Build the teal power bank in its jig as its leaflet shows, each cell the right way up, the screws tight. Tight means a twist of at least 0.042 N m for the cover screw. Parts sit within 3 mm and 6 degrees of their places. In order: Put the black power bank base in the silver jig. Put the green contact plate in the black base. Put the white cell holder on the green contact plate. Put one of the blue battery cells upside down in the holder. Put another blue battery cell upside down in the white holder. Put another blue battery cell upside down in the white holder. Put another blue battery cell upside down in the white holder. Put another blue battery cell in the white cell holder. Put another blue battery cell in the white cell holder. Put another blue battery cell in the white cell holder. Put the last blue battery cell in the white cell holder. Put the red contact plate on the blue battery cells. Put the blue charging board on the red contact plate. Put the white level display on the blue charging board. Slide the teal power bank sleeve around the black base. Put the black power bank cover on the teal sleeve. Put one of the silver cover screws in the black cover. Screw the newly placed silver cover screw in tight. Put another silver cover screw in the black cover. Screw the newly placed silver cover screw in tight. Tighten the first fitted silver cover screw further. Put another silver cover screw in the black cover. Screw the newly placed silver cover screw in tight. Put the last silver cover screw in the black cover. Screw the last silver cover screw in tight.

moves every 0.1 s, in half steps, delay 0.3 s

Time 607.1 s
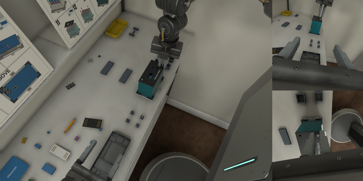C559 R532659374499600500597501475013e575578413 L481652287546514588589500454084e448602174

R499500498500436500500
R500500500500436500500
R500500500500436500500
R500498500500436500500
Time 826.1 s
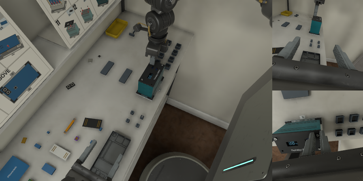C559 R522659380499600500533500594013e570576411 L481652287546514588589500454084e448602174

hold
R500500500
hold
hold
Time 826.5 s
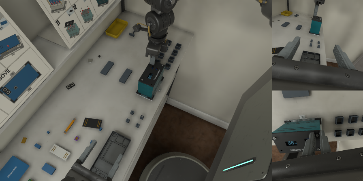C559 R522659380500600500532500595013e570576411 L481652287546514588589500454084e448602174

R500500500500500500487
hold
hold
hold
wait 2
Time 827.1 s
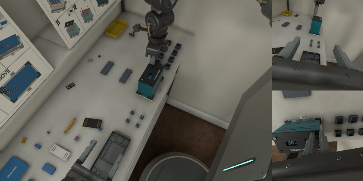C559 R522659380499600500532500595007e570576411 L481652287546514588589500454084e448602174

hold
R500500500
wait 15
R500500500500518500500
R500500500500550500500
R500500500500574500500
R500500500500570500500
R500500500500550500500
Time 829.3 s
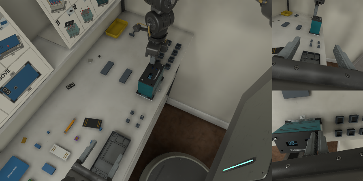C559 R522659380499600500536500593006e570576411 L481652287546514588589500454084e448602174

R500500500500534500500
R500500500500528500500
R500500500500526500500
R500500500500526500500
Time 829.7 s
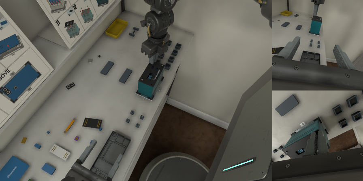C559 R521659380500600500574500568006e570577411 L481652287546514588589500454084e448602174

R500500500500500500500
R500500500500488500500
hold
hold
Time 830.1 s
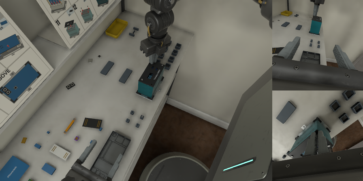C559 R521659380500600501586500552006e570578411 L481652287546514588589500454084e448602174

hold
R500500500500500500515
R500500500500500500507
hold
hold
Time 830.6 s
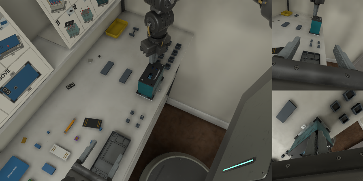C559 R521659380500600501583500556006e570578411 L481652287546514588589500454084e448602174

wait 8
R500500500500498500500
hold
R502500499500498500500
R502500499500498500500
hold
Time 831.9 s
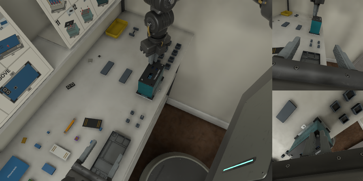C559 R521659380500600501583500556013e570578411 L481652287546514588589500454084e448602174

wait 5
R502500499500500500488
hold
R500500500
hold
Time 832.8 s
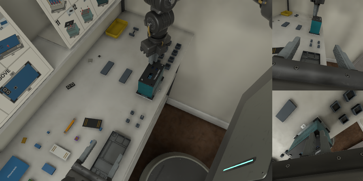C559 R522659380500600501582500557013e570578411 L481652287546514588589500454084e448602174

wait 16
R500500500
hold
hold
R500500500500502500500
R500500500500510500500
R500500500500520500500
R500500500500522500500
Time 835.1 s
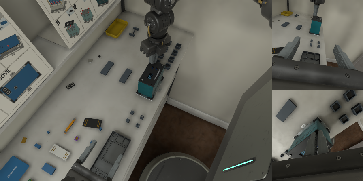C559 R522659380500600500582500557006e570578411 L481652287546514588589500454084e448602174

R500500500500516500500
R500500500500510500500
R500500500500508500500
R500500500500508500500
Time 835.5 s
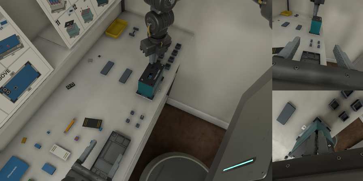C559 R522659380500600501588500548006e570578411 L481652287546514588589500454084e448602174

R500500500500508500500
R500500500500508500500
R500500500500508500500
R500500500500508500500
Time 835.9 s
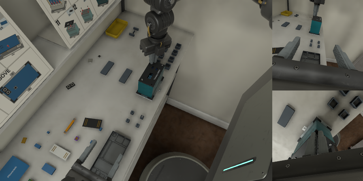C559 R522659380500600501590500543006e570578411 L481652287546514588589500454084e448602174

R500500500500498500500
hold
hold
hold
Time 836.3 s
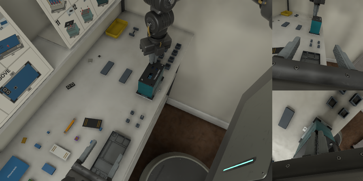C559 R522659380500600501593500537006e570579411 L481652287546514588589500454084e448602174

hold
R500500500500500500514
R500500500500500500507
hold
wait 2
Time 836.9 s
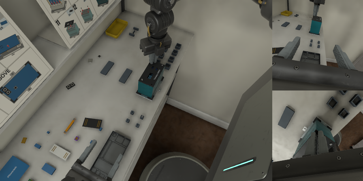C559 R522659380500600501592500540006e570578411 L481652287546514588589500454084e448602174

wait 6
R502498499
Re498490501
hold
hold
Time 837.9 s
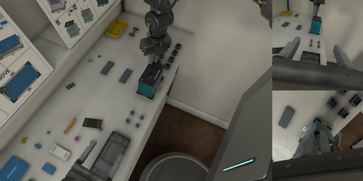C559 R522659380500600501592500540013e570578411 L481652287546514588589500454084e448602174

hold
R500500500500500500488
hold
hold
hold
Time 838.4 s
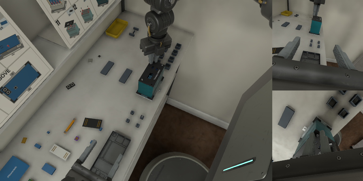C559 R522659380500600501592500539013e570577411 L481652287546514588589500454084e448602174

hold
hold
hold
hold
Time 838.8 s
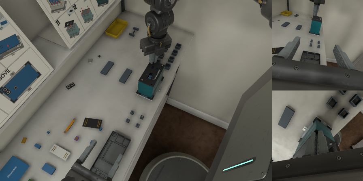C559 R522659380500600501592500540005e570577411 L481652287546514588589500454084e448602174

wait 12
R500500500500506500500
R500500500500520500500
R500500500500530500500
R500500500500528500500
R500500500500518500500
